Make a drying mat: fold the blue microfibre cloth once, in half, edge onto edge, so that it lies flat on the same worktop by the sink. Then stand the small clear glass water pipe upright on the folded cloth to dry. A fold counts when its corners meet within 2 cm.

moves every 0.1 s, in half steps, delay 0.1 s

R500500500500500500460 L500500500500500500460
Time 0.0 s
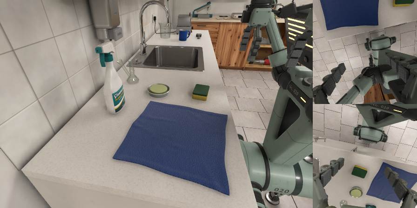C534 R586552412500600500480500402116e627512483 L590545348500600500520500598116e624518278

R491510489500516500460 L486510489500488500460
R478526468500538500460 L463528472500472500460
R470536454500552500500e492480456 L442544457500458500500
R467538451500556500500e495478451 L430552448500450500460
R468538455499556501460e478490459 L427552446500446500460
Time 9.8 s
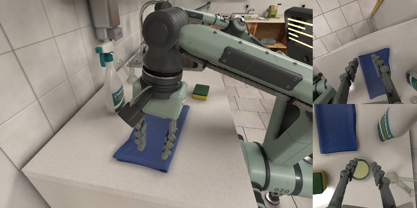C534 R494572418481597486418492557044e584534452 L497570315490599504406489534044e580536286

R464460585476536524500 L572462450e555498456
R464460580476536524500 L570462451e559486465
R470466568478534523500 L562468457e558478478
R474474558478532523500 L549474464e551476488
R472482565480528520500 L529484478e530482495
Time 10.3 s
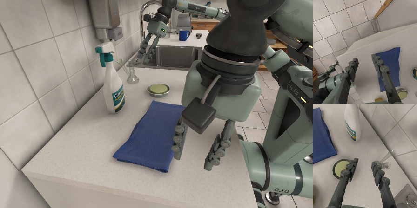C534 R484560442451584476447493584044e594530473 L518559300490599504407489534044e596534274

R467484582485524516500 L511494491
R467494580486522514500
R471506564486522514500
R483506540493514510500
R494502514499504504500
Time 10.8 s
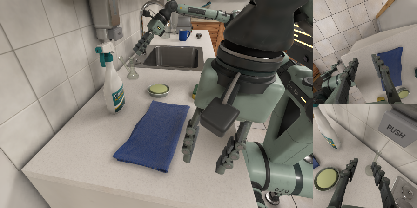C534 R476559461434572477467500594044e599532485 L520558298491599504406490534044e600532273

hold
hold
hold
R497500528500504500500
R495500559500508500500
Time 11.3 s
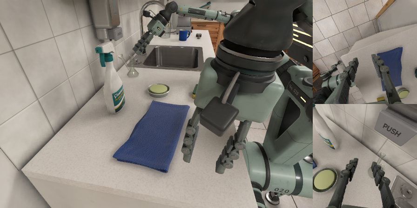C534 R476559462433571477468500595044e599533486 L520558298491600504406490534044e600532273

R494502572500510500500
R492504565500510500500
R486520548500508500500
R483542531500506500500
R479558513
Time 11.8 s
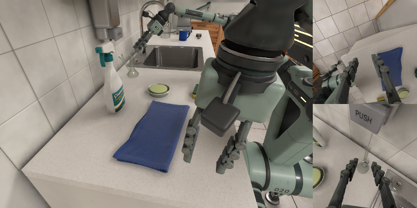C534 R473562478432571483476500597044e598536489 L520558298491599504406490534044e600532273

R477558500
R476550493
R476540493
R477530495
R483522495
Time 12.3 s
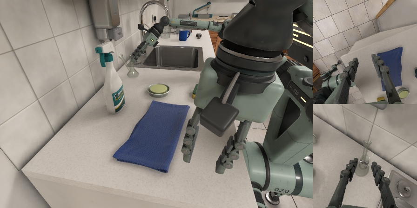C534 R467576478432571483477500597044e594543489 L520558298491600504406490534044e600532273

R490512496
hold
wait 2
R499500501500500500460
R500500500500500500460
R500500500500500500460
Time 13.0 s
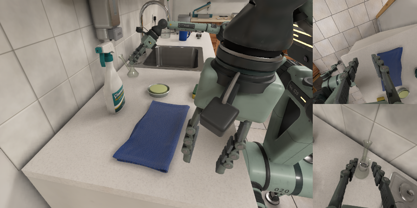C534 R465578478431571483477500597044e591545487 L520558298491600504406490534044e600532273

R500500500
R500500500500500500460
hold
hold
hold
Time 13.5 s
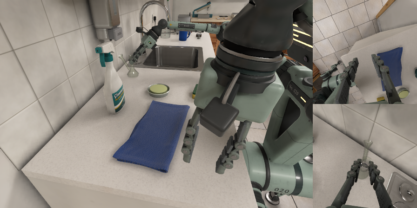C534 R465578478431571483477500597023e591545487 L520558298491600504406490534044e600532273

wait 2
R508478494
R517456489
R529436476
R538434461
R542446443
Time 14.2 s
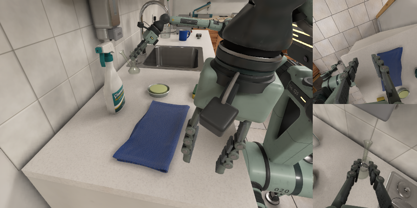C534 R468570475431571484477500597023e595540487 L520558298491600504406490534044e600532273

R546466425
R546482413
R541490409e521474496
R536496406
R529498405
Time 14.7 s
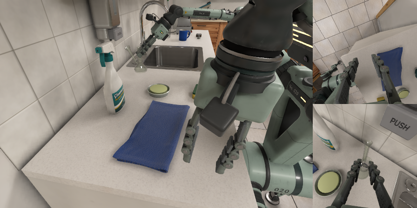C534 R479561457431571484477499597023e604529487 L520558298491600504406490534044e600532274

R526496402
R522498401
R520498402
R520498402
R520498402
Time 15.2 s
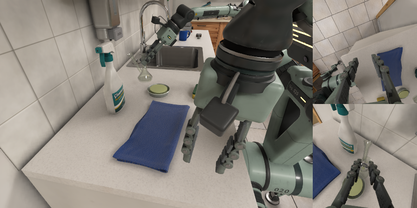C534 R487561427431571484477500597023e604521477 L520558298491600504406490534044e600532274

R520500399
R519500401e498478436
R520498402e498480434
R520498405e496486435
R520498402e495490434
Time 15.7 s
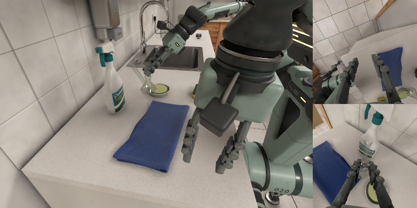C534 R492561400431571484477500597023e603516460 L520558298491600504406490534044e600532274

R520504402e496492432
R522508404e498496431
R523518408e499498435
R523526416e501500439
R520528430e501502450
